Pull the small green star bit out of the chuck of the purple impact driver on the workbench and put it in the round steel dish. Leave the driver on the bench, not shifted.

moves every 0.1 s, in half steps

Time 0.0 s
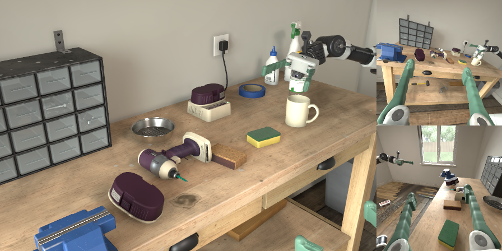C526 R571603543443507418419482555124e689616626 L552603371454507589588491546124e663619305

L500500500500500500497
R494498500498504496500 L496500508
R484492499494510492494 L491502520498500500493
R476488499492514488500 L487502530498498498500
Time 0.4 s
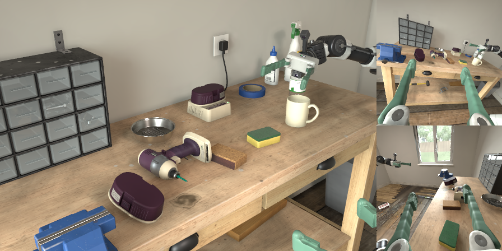C526 R569602543439507421421488560118e688616626 L551603374454508589588492546116e662618305

R470486501491518484495 L483504535498498498494
R466484501491522480500 L480504539496498500500
R462482499489524478496 L478504545496498498493
R460480498489524478500 L476504551496498498500
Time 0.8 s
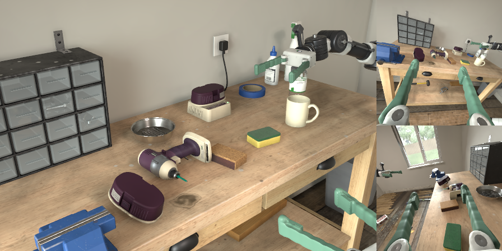C526 R561598543429512431431505572109e683612628 L546604384453511588588491547103e657617305

R460480500489524480495 L474504555496496498493
R466482499489522482500 L476504549
R474488501491518484500e473450515 L480502539498498500500
R478490501493516486500e472464509 L483502533498498500500
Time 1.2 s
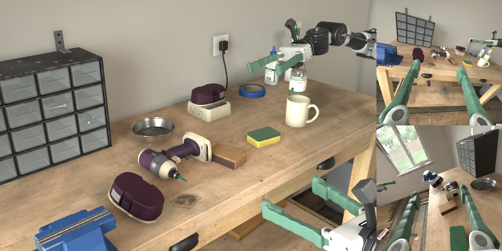C526 R554595543421518442445520581104e675601631 L541604394452513587587492549097e650614304

R480490501493516486496e466494503 L485504533498498498494
R478490501493516486500e450512494 L483504537496498498500
R478490499493516486500e444518492 L481504537
R480490499491518484495e434516488 L480504539498496500493
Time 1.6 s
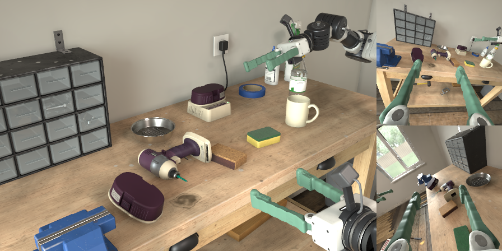C526 R549593543416523451458531585098e665602630 L537606403451516586586492550088e643611304

R480490501491520482500e426512487 L480506543496496498500
R480490501491520482495e417504481 L478508545496498498492
R480490499491518480500e411494479 L476510545496498500500
R482492499493518480491e411478479 L476512545496498498493
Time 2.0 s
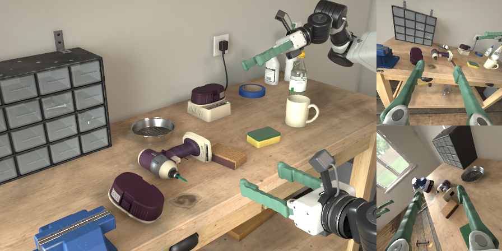C526 R545590543414532461476542587088e648604626 L532608413450519585585492552074e634613307

R484492501493516476500e409466475 L478512547496498498500
R486490501491514472489e411454471 L476516551496496498493
R490492498493512470500e425436477 L476518551496496498500
R498500496493510470500e454420488 L476518549494496498500
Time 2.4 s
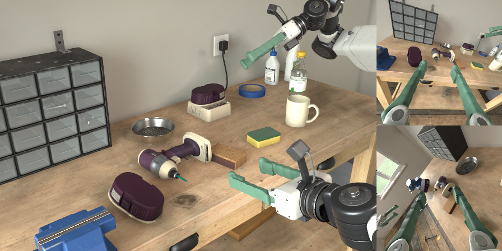C526 R542589542419548467494551586072e630594621 L527611424449523583584492554063e622619314

R498508492493510470492e472418495 L478520547492496496495
R489522480491510468500e468420487 L478522547490496496500
R473538463491512468491e453436474 L476528549490494496494
R460548448489512472500e445448462 L474530549490494494500
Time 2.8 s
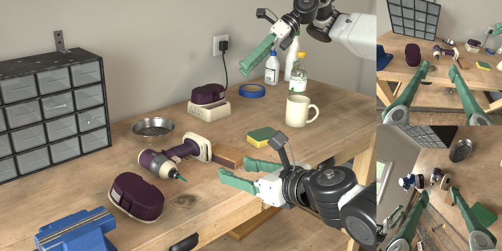C526 R538595536429564469515555582056e622578618 L522617435447530579582493557052e611623323

R450556440487512473494e447456460 L476532547490494494494
R448558438487510477500e451464460 L478532547488494496500
R450558438487508481495e456468458 L478534547488492496495
R448556438489508484500e454480456 L478536545490492496500
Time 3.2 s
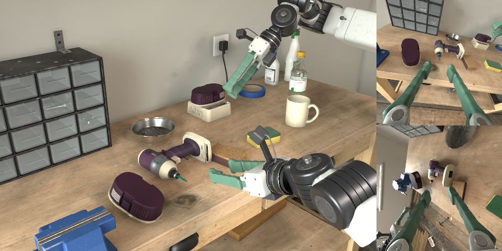C526 R526608523439573468531559575046e611569609 L516624446444538574578495562042e601626334

R446556438489508486496e448500448 L478538543490494494494
R444558436488508488500 L478538545488494494500
R444558438490506488496 L476538545488494496495
R446558438490506488500 L478538543490494496500
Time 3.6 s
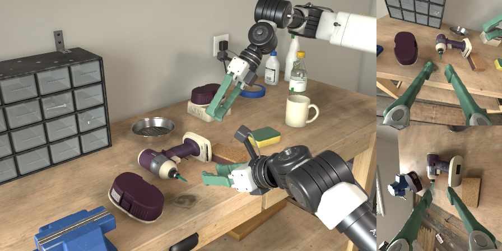C526 R514621509446577466542560569038e599571596 L511633456443546568576497565031e593628345

R446558436488508488496 L480534541490494496495
R446558436488508488500 L482532539490494496500
R448556438490506488496 L483530535492496496497
R452550444492506490500 L485528529494496496500
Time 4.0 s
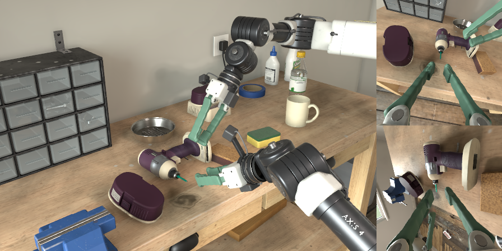C526 R502633496453580464552559562030e589577580 L507640464443552563573498568023e587629355

R458542450492506492500 L487522524494496498500
R468536459492504494500 L491518522494496498500
R479526471494502496500 L495514516
R490512488 L498506508
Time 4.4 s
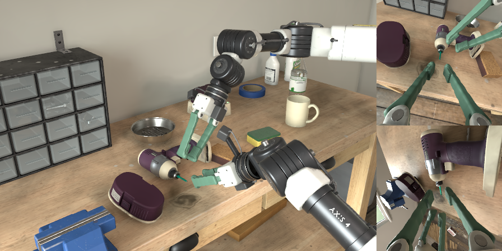C526 R496640488456581461557559558030e584580568 L505644468442555560572500570023e584629361

R498502496 L500500502498500500497
hold
R500500500 L500500500
hold
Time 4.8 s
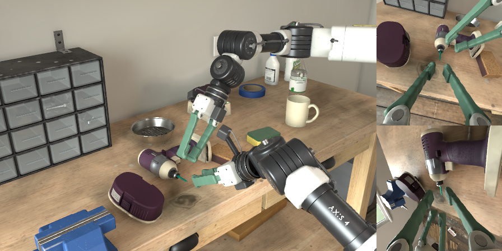C526 R496640488455581461557559558030e584580568 L505644468442556560572500570020e584629361

hold
hold
R490518494498498496500 L492510510
R480536487494494494500 L483520519
R475544483492492492500 L481524521
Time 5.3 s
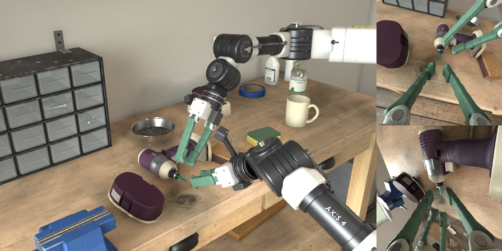C526 R494644487458581459557559558030e583582565 L503646471442556560572500570020e583630364

R473542485492494494500 L481520519
R478536487494496496500 L485516517
R482530491496496498500 L489512514
R486520495498498498500 L492510510
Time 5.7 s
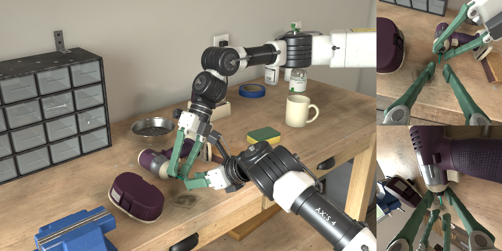C526 R489652484464581453557559557030e581585556 L500650474442556560572500569020e583631367

R490514498 L494508506
R494506498
L500500502
hold
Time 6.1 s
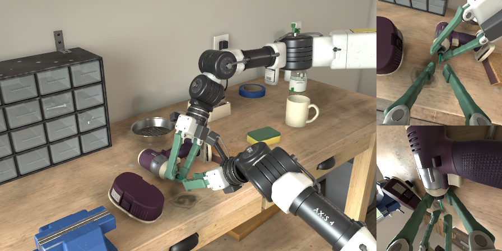C526 R488654484464581453557558557030e581585554 L499651475442556560572500570020e583631368

hold
R498502500500500502470
hold
hold
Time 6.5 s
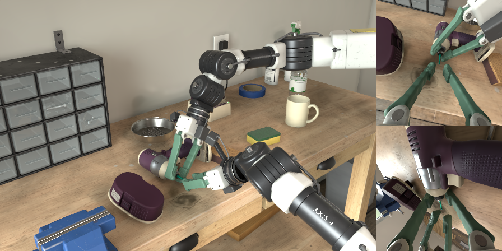C526 R488654484464581453557559558023e581586554 L499651475442556560572500570020e583631368

hold
R498498500500500500500
hold
R498500500502502502500
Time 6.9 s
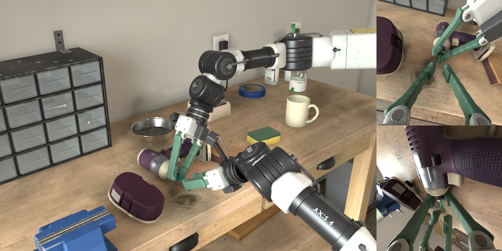C526 R487654484464581453557559557015e581586554 L499651475442556560572500570020e583631368

R498502500508508508500
R498504498515514515500
R498502498519518517500e502496508
R498502498519518517500
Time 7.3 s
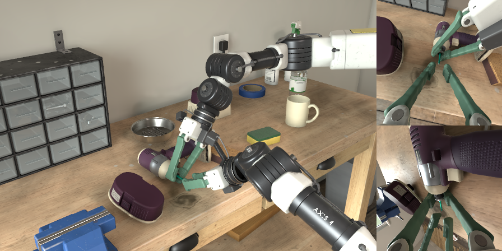C526 R487654484453581465558558557015e581586556 L499651475442556560572500570020e583631368

R500500496519516517500 L500500498
R500498496519516517500
R500498496519516517500 L500500500
R500496496517516517500
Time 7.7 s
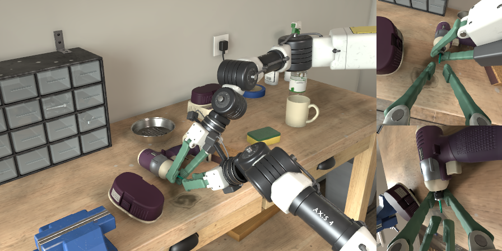C526 R487654484439578484558557558015e581586553 L499651475442556560572500570020e583631368

R498498498517516517500
R496498498515514517500
R498498498510508510500
hold
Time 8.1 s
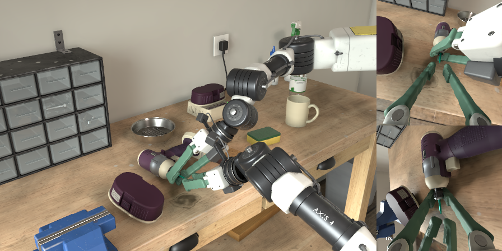C526 R486654484431572498558557558014e580586548 L499651475442556560572500570020e583631368

hold
hold
hold
hold
L492502508494500494496
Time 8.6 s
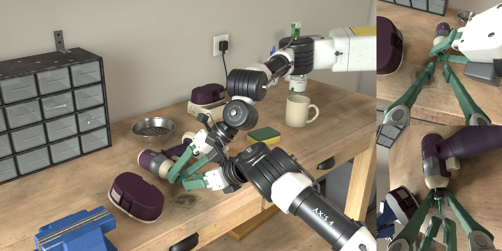C526 R486654484431572498558557558014e580586547 L499651475443557559572500570020e583631368

L485506515490498490500
L485504517492498494500
L489504514496500498500
L492500508
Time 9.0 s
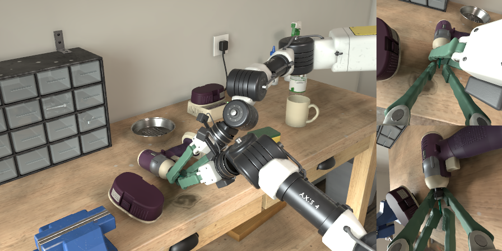C526 R486654483431572498558557558014e580586547 L496652479445561556571500570016e578627375

R500498498
hold
L500500500500500500484
hold
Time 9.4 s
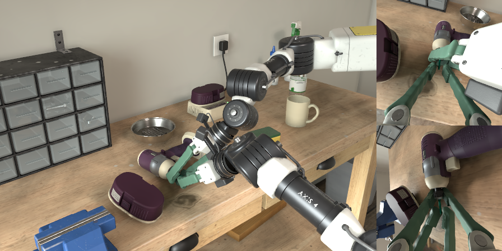C526 R486654483431572498558557558014e580586547 L495652479445561556571500570014e578626375

hold
hold
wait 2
L502500500
L504500498
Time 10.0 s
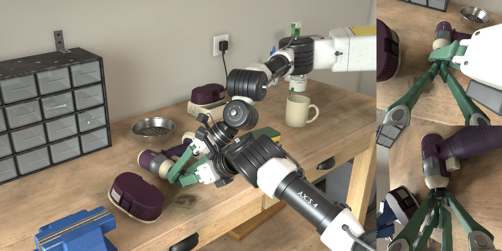C526 R486654483431572498558557558014e580586547 L495652479445561556571500570002e578626375

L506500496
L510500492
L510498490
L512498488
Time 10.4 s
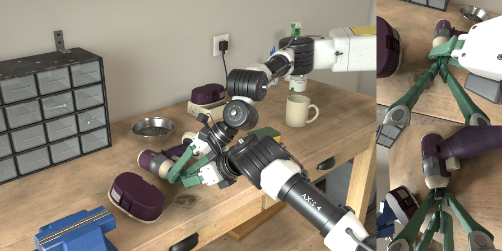C526 R486654483431572498558557558014e580586547 L497652477445561556571500570002e579627374

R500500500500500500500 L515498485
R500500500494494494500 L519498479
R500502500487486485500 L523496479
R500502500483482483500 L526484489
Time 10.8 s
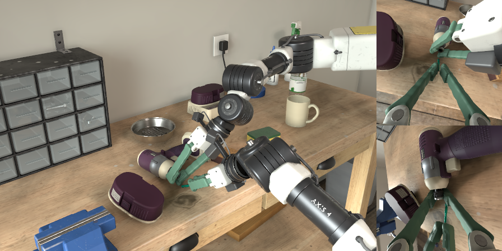C526 R486654483437577489558557558014e580586550 L502651473445561556571500570005e581628369

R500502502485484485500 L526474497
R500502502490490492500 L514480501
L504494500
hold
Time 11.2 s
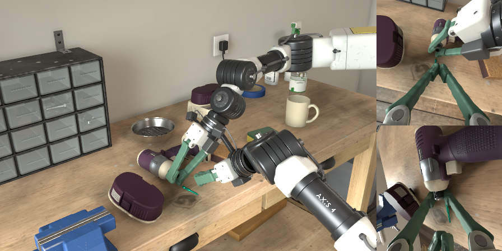C526 R486655483442579480558557558014e581586553 L505647473445561556571500570000e580627368

hold
hold
R500500500500500500514 L515496485500500500510
R502496500500500500518 L531494467500500500509
R518482501 L544492454
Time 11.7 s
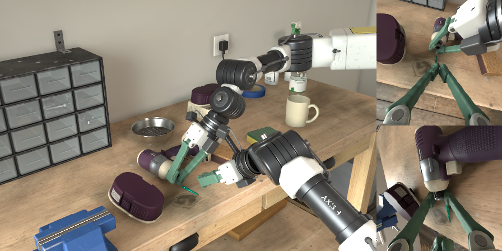C526 R487655483442579480558557558016e581586554 L508647470444561556571500570004e582627364

R532466501502498502521 L552488448500500500508
R530468495506492504500 L556486444
R522480491510484506505 L558488442500500500508
R512490490514476511500 L550490446
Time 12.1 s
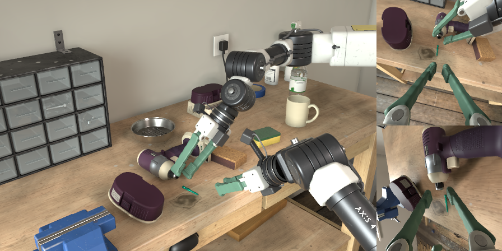C526 R493648482441578480552557564041e581583558 L520644457444561556571501571016e588627351

R506492492516472513505 L542494456
R506494494515470515500 L531494467
R506496494515470515504 L523496477
R506498492515470515500 L512498490500502498500
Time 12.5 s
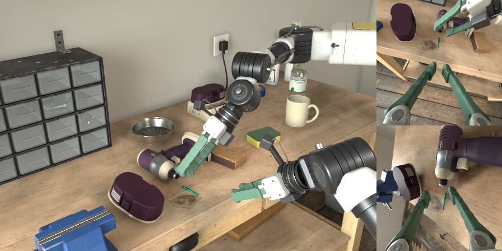C526 R494647481437574475530552580050e582582563 L528642450444561556571501570016e592626343

R504496492515470515505 L502500496500502498503
R506496492517470515500 L498500500500500500503
R506494490517470515504 L500500502500500500503
R506494492515470515500
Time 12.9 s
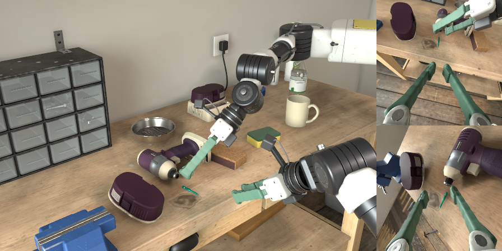C526 R496646479435570470505543590059e583580566 L528642449445561557571500570019e593626342

R506496490516470513505e504484512 L500498500
R506498490516472513500
R508496490515470515505
R508496490515470515500
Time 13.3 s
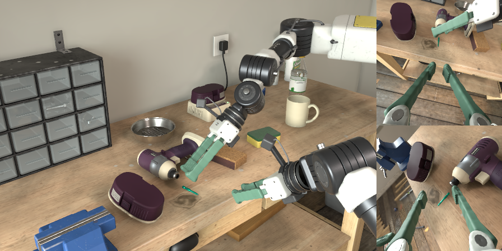C526 R497645477435567464479530593069e584577569 L528642449445561557571500570019e592625342

R506494492515470515504
R506496490515470515500
R506496490515472515503
R506496490516476513500
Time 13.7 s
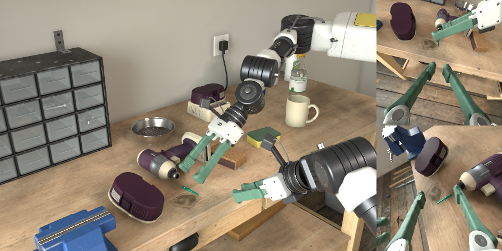C526 R499644475437565458456515589076e585575571 L528642449445561557571500570019e592625342

R506496492512478510500
R504498494508482508500
R504500498506488506500
R502498498504494502500
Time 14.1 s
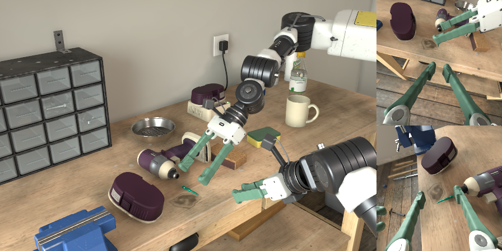C526 R500644473438564454444505583076e585574572 L528642449445561557571500570019e592625342

R500498500502498500503
hold
hold
hold
hold
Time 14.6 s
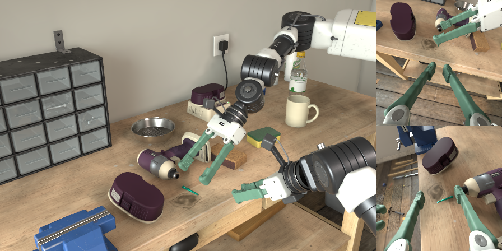C526 R500643473439564454443504582079e585573572 L528642449445561557571500570019e592625342

R494510496
R490520494
R488526492
R486528491e495510484
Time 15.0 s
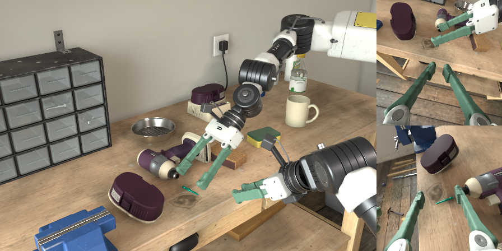C526 R498647472439564454443504582079e584576569 L528642449445561557571500570019e592625343

R490530494
R494528496
R504524492
R512518488
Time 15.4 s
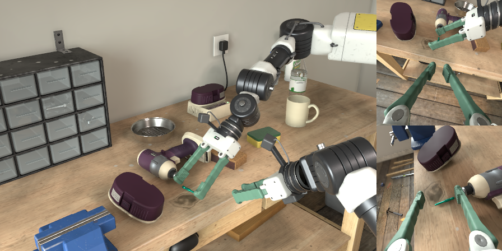C526 R497653471439564454443504582079e584579567 L528642449445561557571500570019e593625342

R521508485
R525506481
R525508481
R521508483
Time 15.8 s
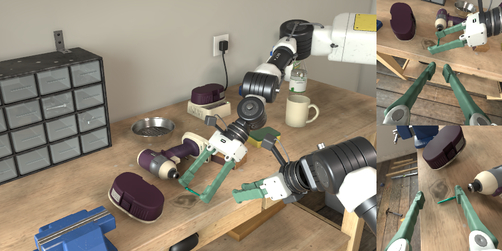C526 R501653468438564455443503582080e583579566 L528642449445561557571500570019e593625342

R514510489
hold
hold
hold
R502502500
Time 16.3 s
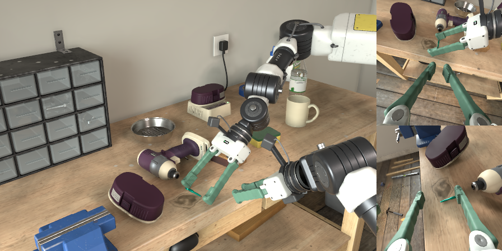C526 R502653466438564455443503582079e583579566 L528642449445561557571500570019e593625342

R502498500
R498492504
R492490508
R485492513 L500500500
